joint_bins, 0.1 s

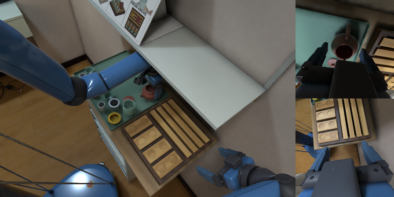R joints -2 36 62 40 -108 -99, 593 -60 164, -22 60 -77, 94 35 0, 94. L joints 17 15 86 0 -101 4, 508 344 58, 0 0 -100, 35 -94 0, 94. Torso joints 785. Base. Camera 314 -169 778, 19 53 -83, 96 -27 5

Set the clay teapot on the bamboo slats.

128 128 128 128 128 128 255 128 128 124 128 132 128 255 128 128 128 128
